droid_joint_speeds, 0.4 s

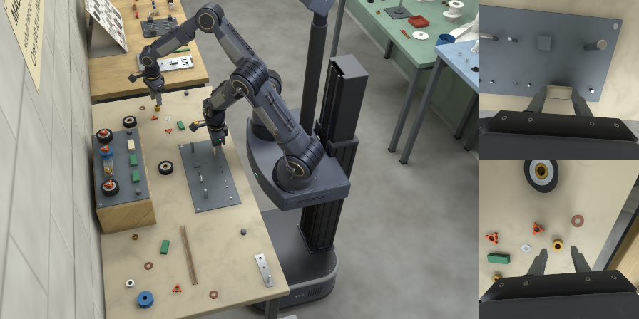R joints 19 35 -11 82 -14 55 -41, 487 -445 54, 0 0 -100, 34 -94 0, 47. L joints -49 48 2 110 -22 41 69, 299 -87 38, 0 0 -100, 0 -100 0, 49. Torso joints 530. Camera 551 1184 1304, -18 -68 -71, -97 26 0

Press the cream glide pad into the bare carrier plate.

[0.04, 0.14, 0.00, 0.03, 0.00, -0.17, 0.01, 0.58, 0.01, 0.07, -0.03, 0.01, -0.02, -0.09, 0.01, 0.64, 0.000]
